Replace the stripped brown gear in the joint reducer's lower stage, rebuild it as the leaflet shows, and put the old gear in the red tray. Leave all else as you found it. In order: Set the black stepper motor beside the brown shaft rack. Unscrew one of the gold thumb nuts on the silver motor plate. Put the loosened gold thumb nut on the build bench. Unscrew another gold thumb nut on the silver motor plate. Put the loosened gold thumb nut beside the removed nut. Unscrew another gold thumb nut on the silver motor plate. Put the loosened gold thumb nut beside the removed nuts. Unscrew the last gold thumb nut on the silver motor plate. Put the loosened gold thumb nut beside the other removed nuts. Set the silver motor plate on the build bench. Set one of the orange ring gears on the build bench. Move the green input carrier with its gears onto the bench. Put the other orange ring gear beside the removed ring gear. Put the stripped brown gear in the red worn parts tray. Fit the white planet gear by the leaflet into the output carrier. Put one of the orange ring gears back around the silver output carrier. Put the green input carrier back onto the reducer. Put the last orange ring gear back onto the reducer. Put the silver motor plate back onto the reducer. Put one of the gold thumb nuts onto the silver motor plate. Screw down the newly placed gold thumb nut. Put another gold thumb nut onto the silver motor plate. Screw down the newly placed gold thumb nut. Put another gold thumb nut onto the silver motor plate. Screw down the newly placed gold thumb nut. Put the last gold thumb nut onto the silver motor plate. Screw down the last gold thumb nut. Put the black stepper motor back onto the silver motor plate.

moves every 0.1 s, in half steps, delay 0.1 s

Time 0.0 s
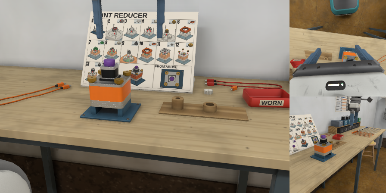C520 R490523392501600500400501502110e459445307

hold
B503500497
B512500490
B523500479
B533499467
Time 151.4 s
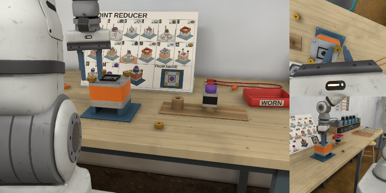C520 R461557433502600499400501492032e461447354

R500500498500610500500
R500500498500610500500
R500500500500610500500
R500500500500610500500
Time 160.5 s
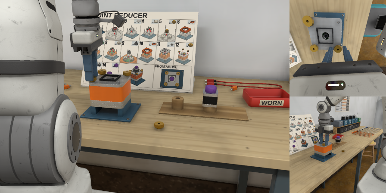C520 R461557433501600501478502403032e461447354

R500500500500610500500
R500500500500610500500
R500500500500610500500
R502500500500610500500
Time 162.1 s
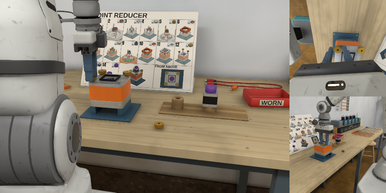C520 R462557433499600499520502598032e461447354

R500498500500610498500
R500500500500604498500
R500500500500594500500
R500500500502568500500
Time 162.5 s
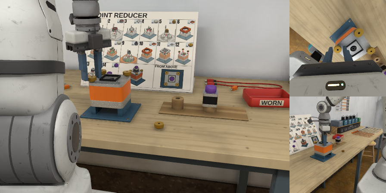C520 R462557433499600500582501557032e461447354

R500500500500534500500
hold
hold
hold
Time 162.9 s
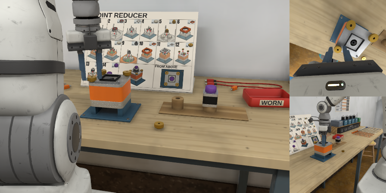C520 R462557433499600500596501529032e461447354

hold
R500498500500500500495
hold
hold
hold
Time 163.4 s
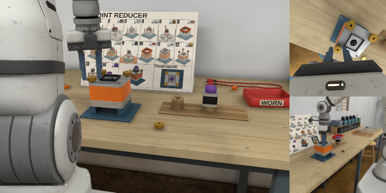C520 R462557433499600500596501529027e461447354

R500500500500500500495
hold
R500500500500500500495
hold
R500500500500500500495
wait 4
R500502500
hold
hold
R500502500500468500500
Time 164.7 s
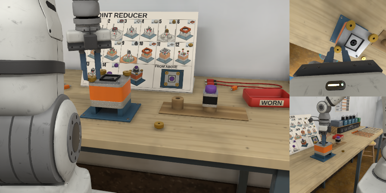C520 R462557433499600500596501529023e461447354

R500502500500434500500
R500502498500408500500
R500502498500396500500
R500502498500390500500
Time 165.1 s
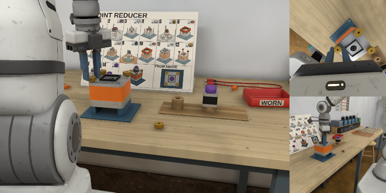C520 R462557433499600499572501570023e461447354

R500502498500388500500
R500502498500388500500
R500502498500388500500
R500502498500388500500
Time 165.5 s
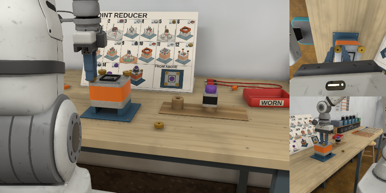C520 R462557433499600499502501600023e461447354

R500502498500388500500
R500502498500388500500
R500504498500388500500
R500502500500388500500
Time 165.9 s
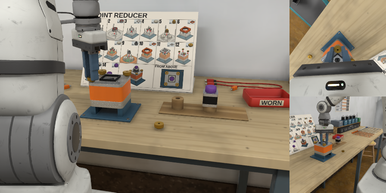C520 R461557433500600499431501573023e461447354

R500502500498388500500
R500502500498390500500
R500502500500390500500
R500502500500388500500
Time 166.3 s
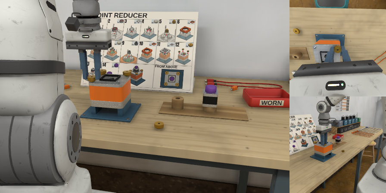C520 R461557433501600499400501504023e461447354

R500502500500388500500
R500502500500388500500
R500502500500388500500
R500502500500390500500
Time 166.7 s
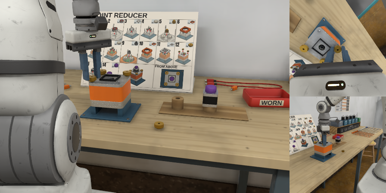C520 R461557432501600500427501432023e461447354

R500502500500390500500
R500502500500388500500
R500502500500388500500
R500502500500388500500
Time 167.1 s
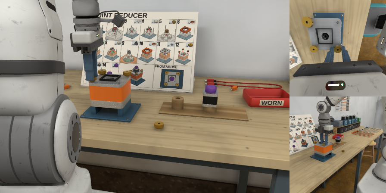C520 R461557432501600501495501400023e461447354

R500502500500390500500
R500502500500390500500
R500502500500390500500
R500502500500398500500
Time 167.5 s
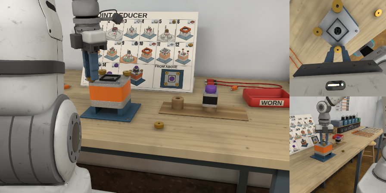C520 R462557432500600501566501425023e461447354

R500502500500414500500
R500502500500448500500
hold
R500502500500496500500
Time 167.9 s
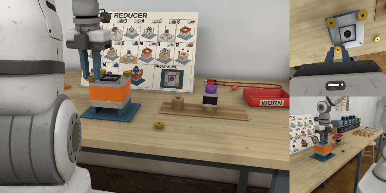C520 R462557432499600501594501466023e461447354

hold
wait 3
R500502500500500500514
R500502500500500500509
hold
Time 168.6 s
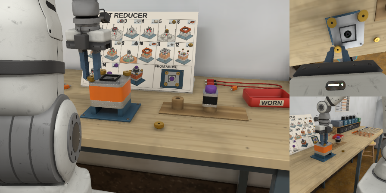C520 R462557432499600501594501466028e461447354

hold
R500500500500518500500
R500500500500548500500
R500500500500578500500
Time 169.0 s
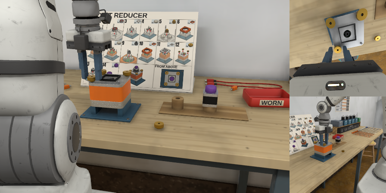C520 R462557432499600501591501459032e461447354

R500500498500598500500
R500500500500606500500
R500500500500610500500
R500500500500610500500
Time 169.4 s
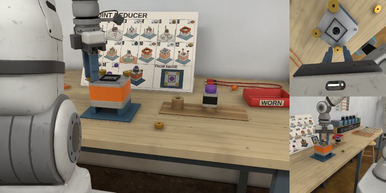C520 R462557432500600501544501410032e461447354

R500500498500610500500
R500500500500610500500
R500498500500610500500
R500500500500610500500
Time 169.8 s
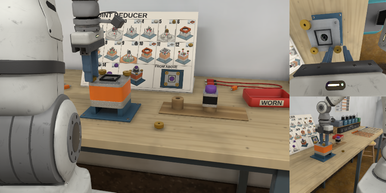C520 R461557432501600501468501405032e461447354

R500500500500610500500
R500500500500610500500
R500500500500610500500
R500500500500610500500
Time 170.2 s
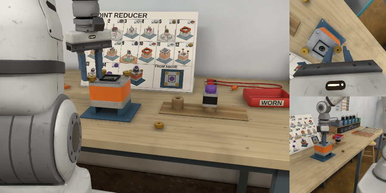C520 R461557433501600500411501455032e461447354

R500500500500610500500
R500500500500610500500
R500500498500610500500
R500500498500610500500
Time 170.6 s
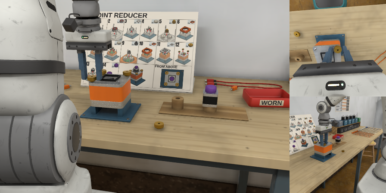C520 R461557433501600499405502530032e461447355

R500500500500610500500
R500500500500610500500
R500500502500610500500
R500500500500610500500
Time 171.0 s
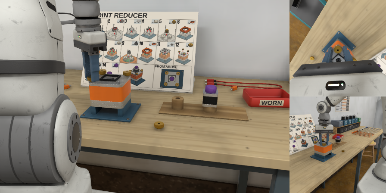C520 R462557433500600498453502588032e461447355

R500500500502610500500
R498500500502610500500
R498500500500610500500
R500500500500610500500
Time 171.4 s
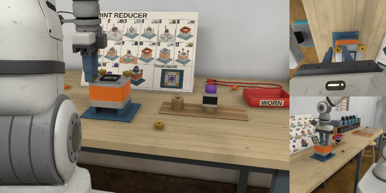C520 R462557433499600499529501596032e461447354

R502500500500610500500
R500498498500604500500
R500500500500594500500
R500500500500568500500
